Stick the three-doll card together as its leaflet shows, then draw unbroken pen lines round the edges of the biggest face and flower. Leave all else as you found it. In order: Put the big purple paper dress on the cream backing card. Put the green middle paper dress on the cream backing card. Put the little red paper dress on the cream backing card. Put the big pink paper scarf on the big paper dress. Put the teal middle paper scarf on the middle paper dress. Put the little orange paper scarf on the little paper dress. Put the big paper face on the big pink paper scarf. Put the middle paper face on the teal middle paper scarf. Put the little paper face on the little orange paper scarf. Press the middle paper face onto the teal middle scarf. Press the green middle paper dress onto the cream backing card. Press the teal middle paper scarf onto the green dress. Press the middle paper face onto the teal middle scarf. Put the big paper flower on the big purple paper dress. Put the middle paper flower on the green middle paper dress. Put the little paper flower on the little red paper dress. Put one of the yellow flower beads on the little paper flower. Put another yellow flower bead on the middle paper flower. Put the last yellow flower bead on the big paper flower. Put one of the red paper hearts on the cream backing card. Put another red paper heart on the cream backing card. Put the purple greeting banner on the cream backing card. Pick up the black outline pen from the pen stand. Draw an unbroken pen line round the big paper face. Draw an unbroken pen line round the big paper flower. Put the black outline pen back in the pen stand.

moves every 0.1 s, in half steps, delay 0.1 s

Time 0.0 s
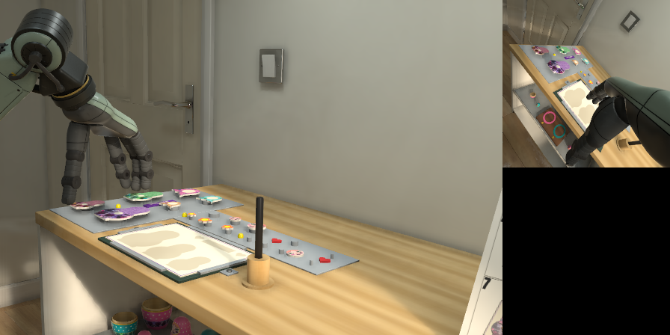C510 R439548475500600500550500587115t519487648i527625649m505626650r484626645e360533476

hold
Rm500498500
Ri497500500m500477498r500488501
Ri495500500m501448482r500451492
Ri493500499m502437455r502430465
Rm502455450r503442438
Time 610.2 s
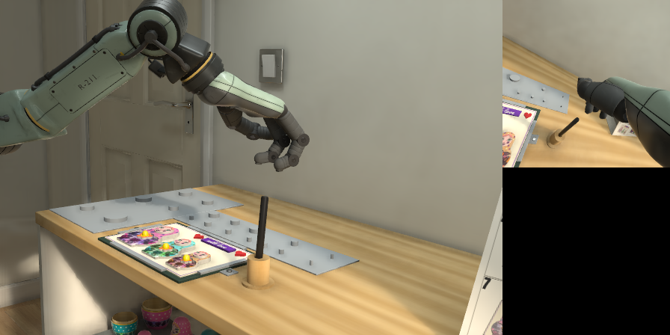C510 R502537459514599502592486536000t564603592i528568623m506594635r485585629e396523467

Ri499502504m500507503r500506503
Ri499502504m500505503r500504503
Ri500502504m500504503r500503503
Ri500502504m500504503r500503503
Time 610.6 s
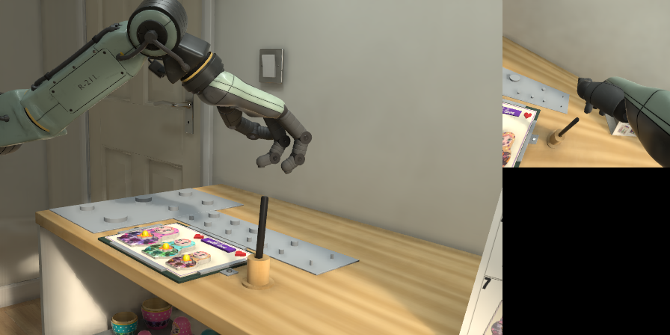C510 R502537459514599502592486536000t564603592i527571629m506604640r485593633e396523467

Ri500502503r500503503
Rt500503501i500512507m500506502
Rt506507502i501546511m500525504r499514504
Rt507513501i505580496m500547500r497540502
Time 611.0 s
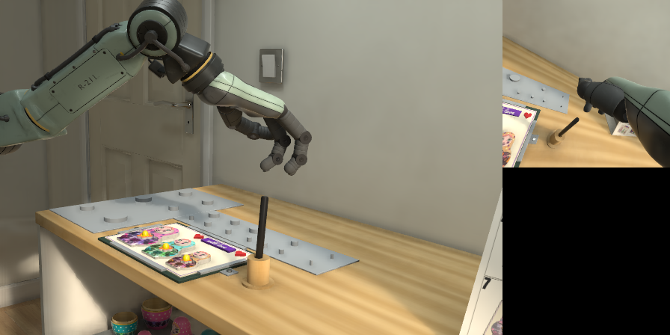C510 R502537459514599502592486536000t566606594i527590641m506616645r485600638e396523467

Rt501517497i507578479m500560485r495557493
Rt499513495i506548474m500544481r494552483
Ri503518485m500524484r496531483
Rt498502498m500508493r498511492
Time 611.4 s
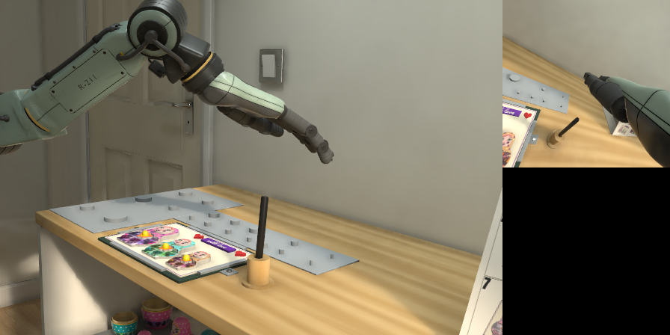C510 R502537459514599502592486536031t570623590i534669619m506678628r478665625e396523467

Rt501497503i499482513m500491506r500501499
Rt503486513i496421522m500436525r501473516
Rt497473523i493387485m501382497r505409513
Rt481464525i494410446m501389447r508384466
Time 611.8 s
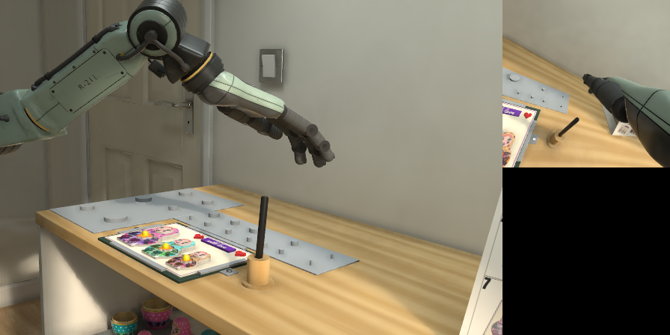C510 R502537459514599502592486536000t570609604i531587637m507608650r480627642e396523467

Rt474471518i496462444m500440429r507418434
Rt480485509r503471443
Rt492494502
Rt498495502i500501494m501500496r500500492
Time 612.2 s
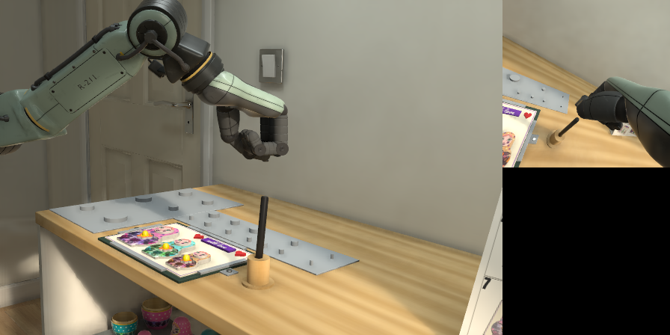C510 R502537459514599502592486536000t544582622i527549581m506548579r487544577e396523467

Rt499498500i500500497r500501494
Rt499497500i500500498
Rt499499500i501501498r500501498
Ri501501498
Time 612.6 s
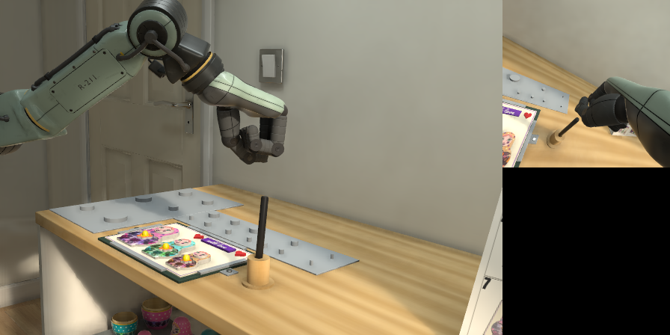C510 R502537459514599502592486536000t545578622i527551578m507548578r486545571e396523467

Rt498500500
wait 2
Rt499499502i500497504
Rt499486512i499493528m499499514r500498506
Rt491456527i501513561m499513547r500498531
Rt482430524i502558569m498550567r498524564
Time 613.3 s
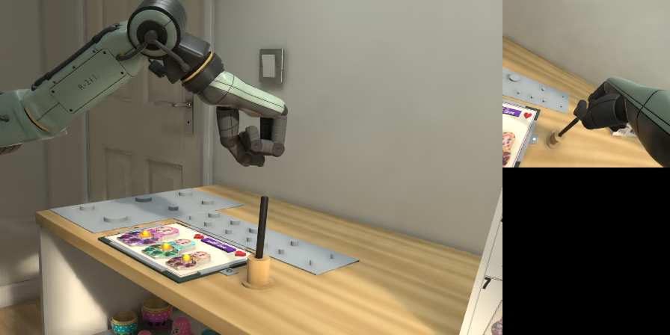C510 R502537459514599502592486536000t545558638i526543608m507547598r487542582e396523467

Rt479437512i504573544m499575552r497566565
Rt486459500i499559508m499561522r497582538
Rt491478496i498527496
Rt495488497i498511497m500511500r500521499
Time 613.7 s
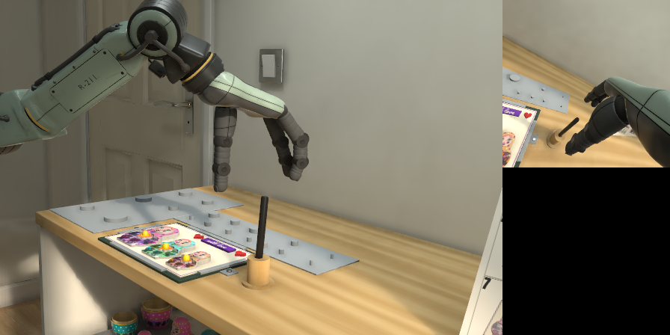C510 R502537459514599502592486536108t523494650i528622650m505621650r483621647e396523467

Rm500505500r500506499
Rt499501501i500497501m500498500r500500499
R500500500504502502500t499505502i500498501m500499500r500497499
R500498500506502501500t500516503i500492502m500496500
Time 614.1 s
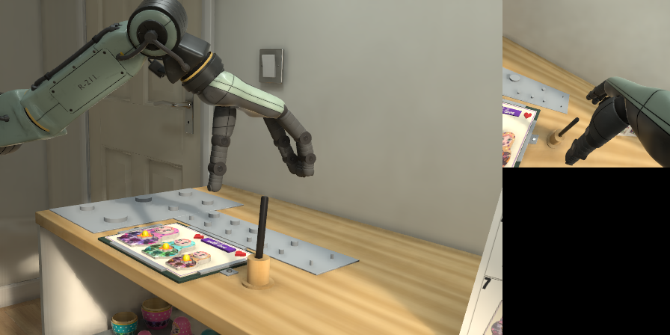C510 R502537459514599503592486536113t520490648i527622650m505623650r483624645e396523467

R502498501509504500500t500501500i500498500m500498500r500499500
R502498501515506501500t500507501i500498500m500497500r500499500
R504498502521506501500t499493499i500506498m500499500
R504498500526508501500
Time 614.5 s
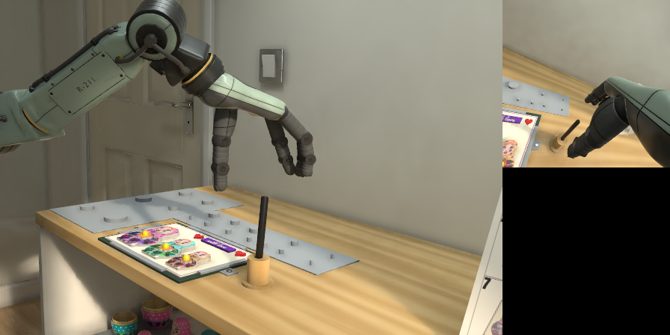C510 R503537459513598514594483530100t520497650i527614652m505620650r483621645e396522465

R506498501528510502500
R505498503530510503500
R505496503530510501500
R504496502530512501500
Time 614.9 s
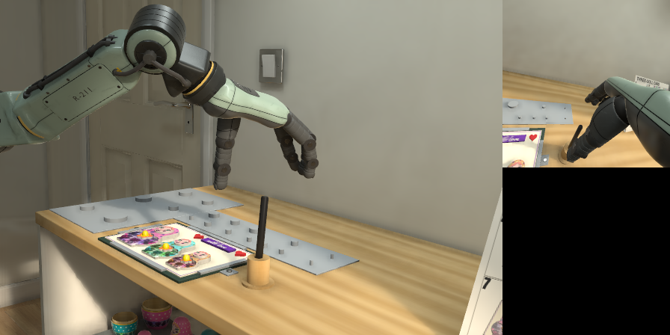C510 R504536461513593535596479519107t519492649i527615652m505620650r483621645e395522462

R504498502532512502500
R505498503532510502500
R507500503530510501500
R507500503530512501500
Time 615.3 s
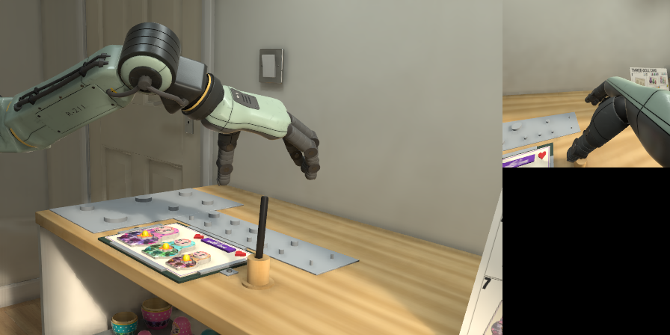C510 R506535462516582555597478506107t519492649i527615652m505620650r483621645e394522460

R503500504532512502500
R503500504530510501500
R503502504530510501500
R505502504532512502500
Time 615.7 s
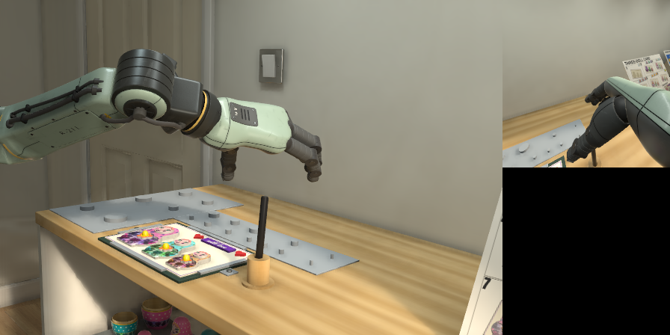C510 R507535464519567571598480492107t519492649i527615652m505620650r483621645e391524459

R505502504532512502500
R505502504530510501500
R505502504530510501500
R505500507531512504500
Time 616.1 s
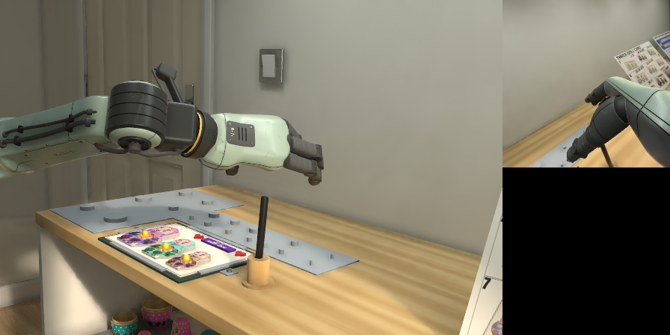C510 R508535465525549584597485480107t519492649i527615652m505620650r483621645e389527459

R505500507531512504500
R505500509530510501500
R503502508530510501500
R504504506532512502500
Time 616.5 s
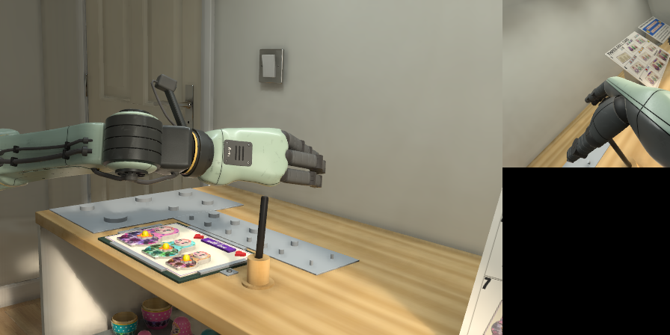C510 R509534467531529591595493469107t519492649i527615652m505620650r483621645e386530461

R505510509532512502500
R506518512529510501500
R505538513521508501500
R505558513515506501500
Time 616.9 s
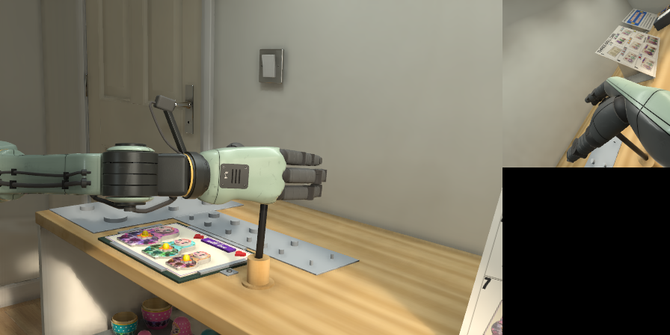C510 R511538470538510592592502462107t519492649i527615652m505620650r483621645e383533464

R505566513509504500500
R506568514
R506558516
R504542515
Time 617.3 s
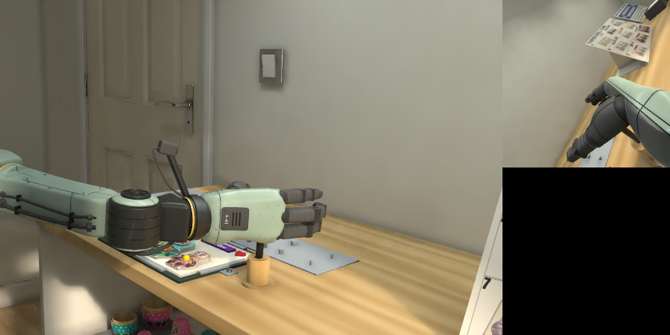C510 R512552473539506592592503461107t519492649i527615652m505620650r483621645e386532465

R502528514
R504516515
R505508513
R503504512
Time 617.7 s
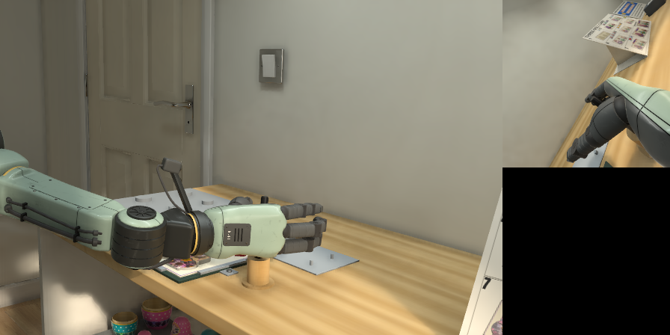C510 R513557476539506592592503460107t519492649i527615652m505620650r483621645e387531466

R501502507
hold
hold
hold
hold
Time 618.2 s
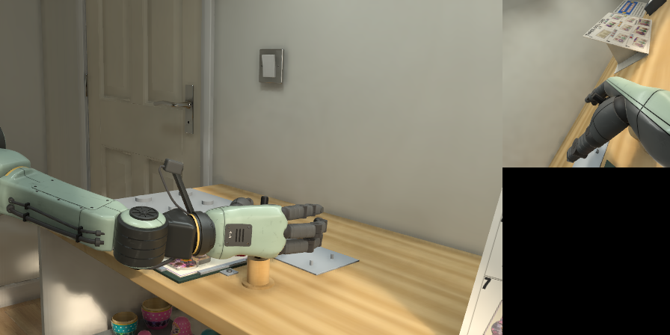C510 R513557477539506592592503460107t519492649i527615652m505620650r483621645e387531467

R499498502
R500498504
R499500506
R497500505
R497500505
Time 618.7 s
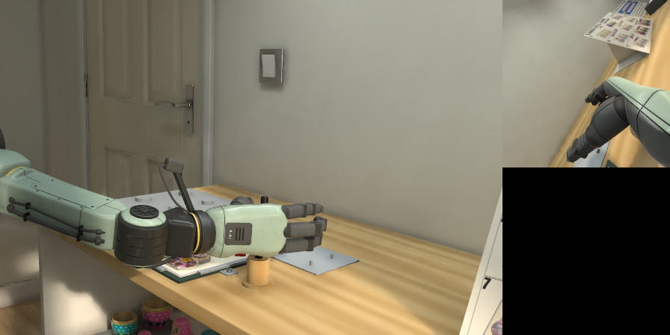C510 R513557478539506592592503460107t519492649i527615652m505620650r483621645e386532468

hold
R498498504
hold
hold
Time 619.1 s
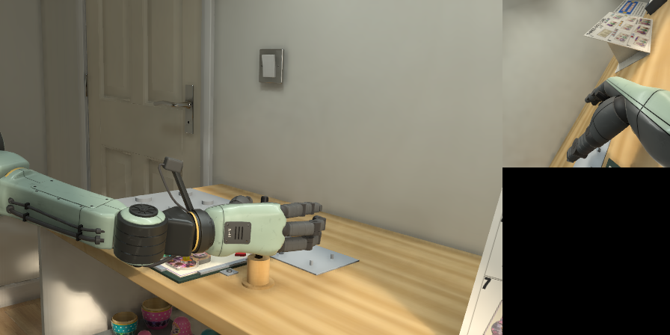C510 R513557479539506592592503460107t519492649i527615652m505620650r483621645e386533468

R500500500
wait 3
R501500503
hold
R504500502
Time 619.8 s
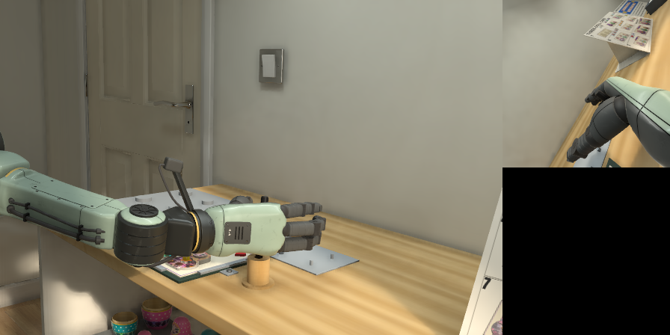C510 R513557479539506592592503460107t519492649i527615652m505620650r483621645e386533468

hold
hold
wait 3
Ri500506498m500499500
Rt500499500i498507498m500483498r500491501
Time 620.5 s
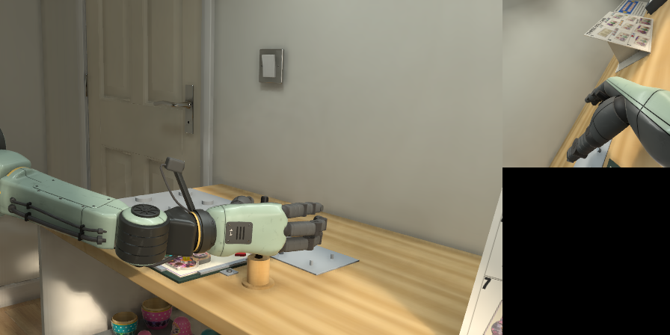C510 R513557479539506592592503460107t519492649i527615652m505620650r483621645e386532468

Rt501497499i496508497m500450481r500458493
Rt501496499i494508497m502439454r502435467
Rm503457447r503443439
Ri497505498m502483462
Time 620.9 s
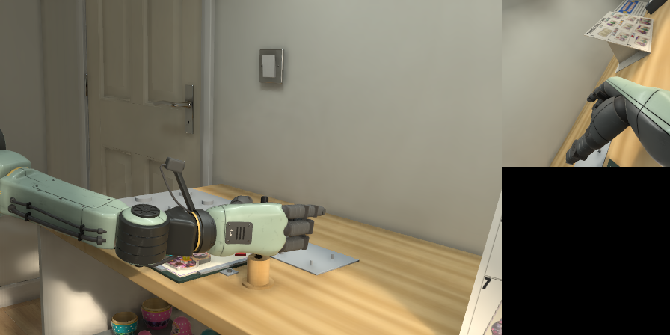C510 R513557479539506592592503460082t520488648i521622649m507556606r485553610e386532468

Rt500499500r501494474
Rm500499495r500499492
Rr500501495
Rt500504501i500496501r500501496
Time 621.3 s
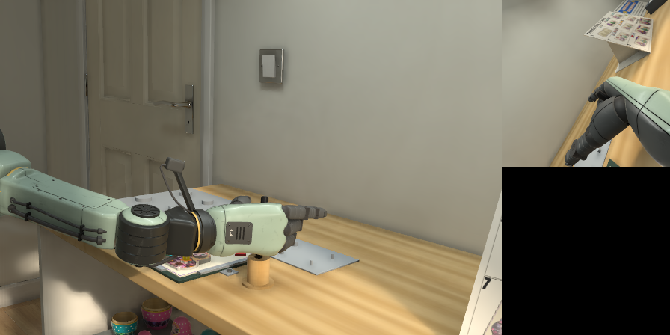C510 R513557479539506592592503460081t520487647i520623649m508552590r486548582e386532468

Rt500505501i500495501
Rt500506501i500496500
Rt500506500i500500499
Rt500505500
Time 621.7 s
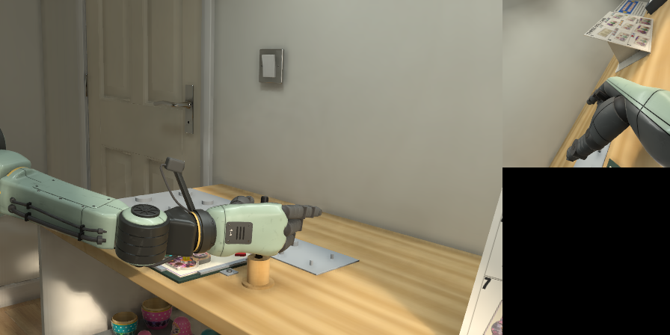C510 R513557479539506592592503460069t520494649i520612652m508552590r486548580e386532468

Rt499505500i499504498
Rt499505500
Rt500505500
Rt500505500i500510498
Rt500505500
Rt500505500
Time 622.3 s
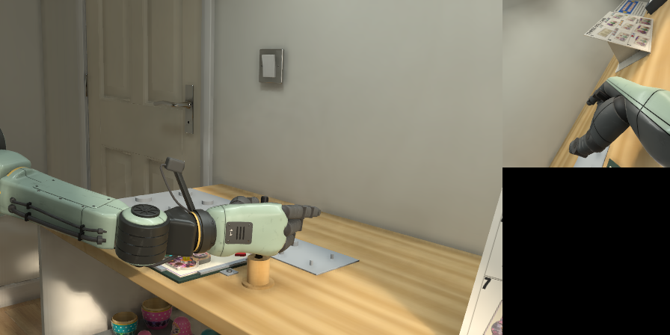C510 R513557479539506592592503460061t519503649i519615651m508552590r486548580e386532468

Rt500505500
Rt500504500
Rt500504500
Rt500504500
Rt500504500
Rt500503500
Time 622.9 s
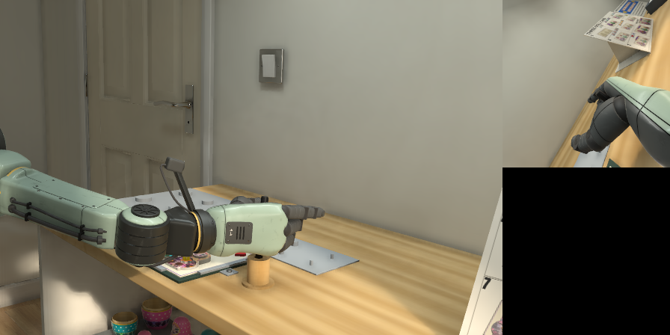C510 R513557479539506592592503460053t520513649i519619650m508552590r486548580e386532468

Rt500503500
Rt500503500
Rt500503500
Rt500503500
hold
hold
Rt500502500
hold
hold
Rt500501500
hold
hold
Rt500501500
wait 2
Rt500501500
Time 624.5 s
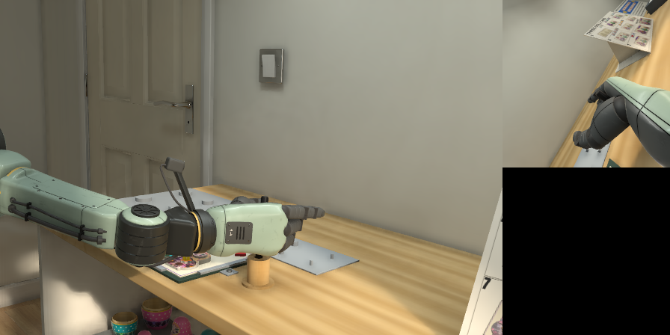C510 R513557479539506592592503460047t520520649i519619650m508552590r486548580e386532468

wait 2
Ri500498501
Rt500513498i500485503m500500497r500500497
Rt500499500i500500499m500501500r501500500
Rt499500500i500502498m500500501r500500501
Rt500499501i500505498
Rt500501500i500497499
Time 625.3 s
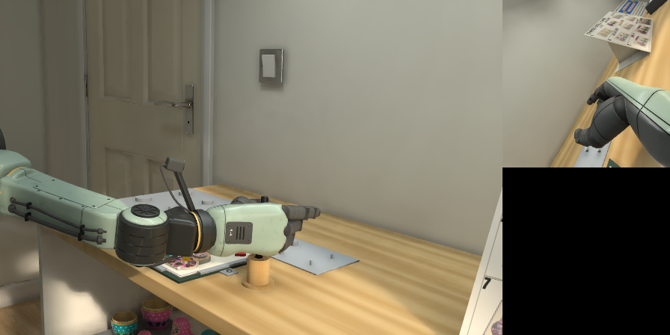C510 R513557479539506592592503460042t519522648i519615650m508553590r487548580e386532468

Rt500501500i500495500
Rt500502500i500495500
Rt500501500i500494500
Rt500501500i500494500
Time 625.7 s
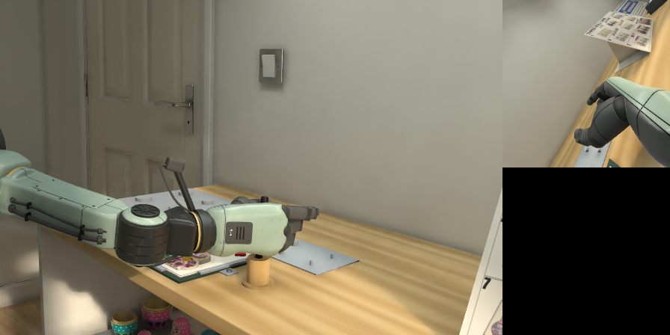C510 R513557479539506592592503460036t520525649i520609650m508552590r486548580e386532468

Rt500501500i500495500
Ri500494500
Ri500494500
Rt500501500i500495500
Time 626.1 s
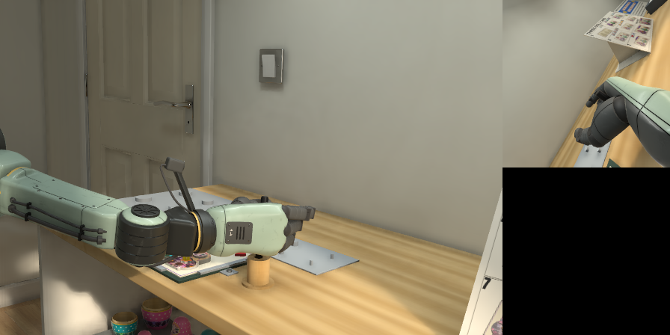C510 R513557479539506592592503460031t520526649i520601650m508552590r486548580e386532468

Rt500502500i500495500
Ri500495500
Rt500502500i500495500
Rt500502500i500495500
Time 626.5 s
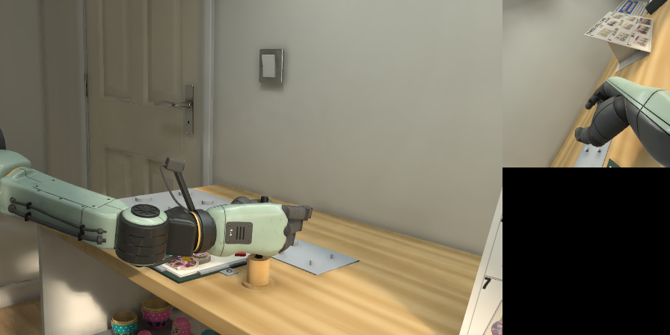C510 R513557479539506592592503460027t519528649i520595650m508552590r486548580e386532468

Rt500503500i500495500
Rt500503500i500495500
Rt500503500i500495500
Rt500503500i500495500
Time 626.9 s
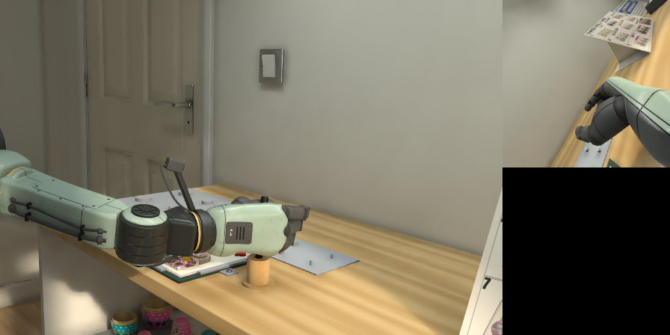C510 R513557479539506592592503460020t520531649i520589650m508552590r486548580e386532468

Rt500503500i500495500
Rt500503500i500495500
Rt500504500i500495500
Rt500504500i500495500
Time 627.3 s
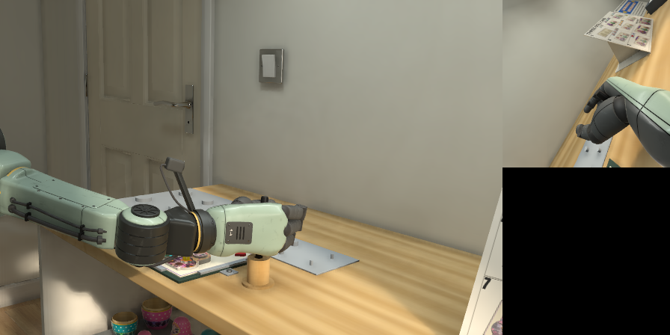C510 R513557479539506592592503460014t520534649i520583650m508552590r486548580e386532468

Rt500504500i501495500
Rt500504500i501495500
Rt499504500i500495500
Rt500504500i500495500
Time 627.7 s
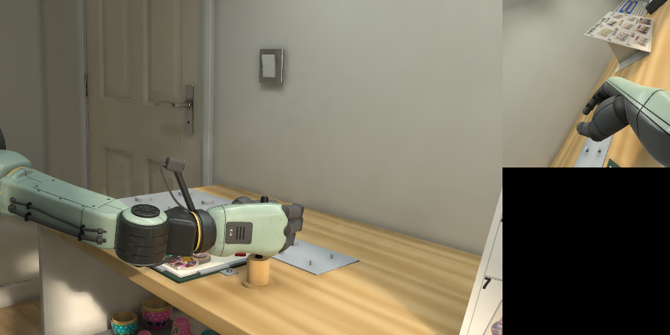C510 R513557479539506592592503460006t520539649i521577650m508552590r486548580e386532468

Rt500504500i500495500
Rt500504500i501495500
Rt500504500i501495500
Rt500504500i501495500
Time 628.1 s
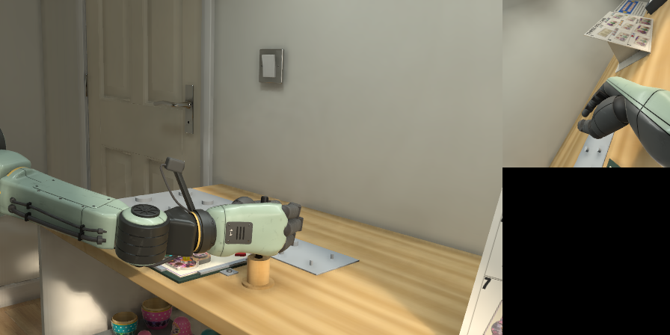C510 R513557479539506592592503460000t520544649i522571650m508552590r486548580e386532468

Rt500505500i500495500
Rt499505500i500495500
Ri500495500
Rt501510496i502489496m500500499r500500499
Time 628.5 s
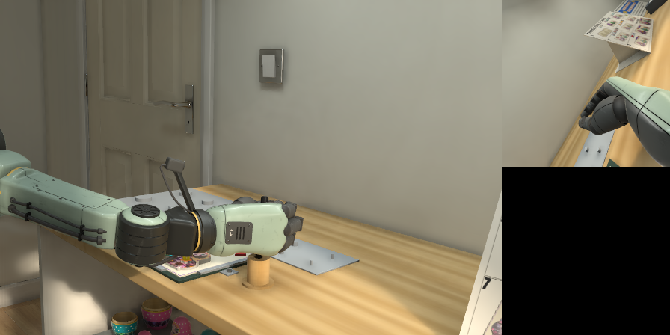C510 R513557479539506592592503460000t519549649i522566651m508552590r486548580e386532468

Rt503525490i505474489m500500496r500500496
Rt505538481i507463480
Rt506538481i508463480m500500496r500500496
Rt506537481m500500496r500500497
